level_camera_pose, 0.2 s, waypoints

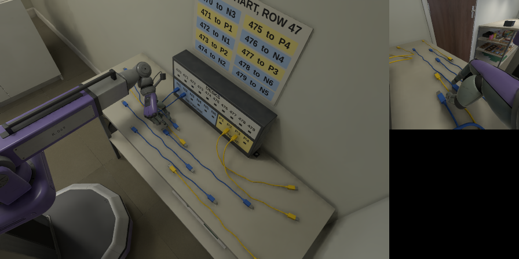R -75 821 602, 63 76 -16, -25 0 -97, 9, tips 15 28 122, 15 67 123, 7 37 87, -8 31 78, -18 32 70. Base. Camera 873, 4 82 56, 100 -5 0
R481705400563576484475500403009t500500500i500500500m500500500r500500500l500500500 B500500500

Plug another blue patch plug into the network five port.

R481705400562576482473499404009r500500499l500500501
